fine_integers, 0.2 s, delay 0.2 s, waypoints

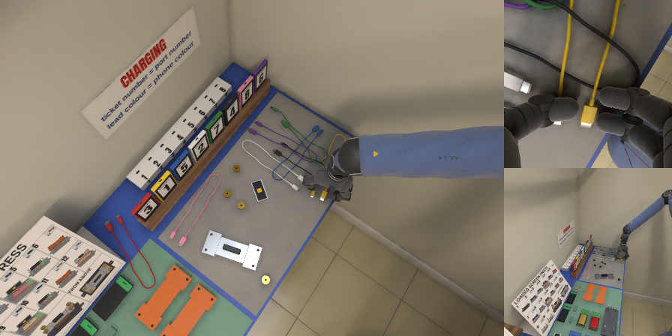R 122 -874 829, 0 1 -100, -90 44 0, 19, tips 0 -21 158, 15 20 160, -15 20 160. Base. Camera 427 -610 1880, -8 -35 -94, -98 19 1
12209,-87388,82867,-16557,26661,100,1872,0,-2095,15778,1517,2042,15968,-1517,2011,15993,0,0,0

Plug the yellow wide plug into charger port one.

12100,-87345,82360,-16555,26690,92,2075,0,-2255,15864,1517,2050,15960,-1517,1999,16001,-3,1,0
